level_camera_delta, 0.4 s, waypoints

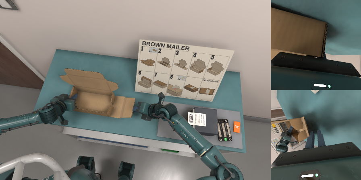R 0 878 256, -66 71 26, 70 70 -14, 12. L -322 911 339, 22 70 68, -98 12 19, 9. Base. Camera 938, 0 93 38, 100 0 0

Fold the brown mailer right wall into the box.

R454482509500500495530 L503504499503500513496 B500500500
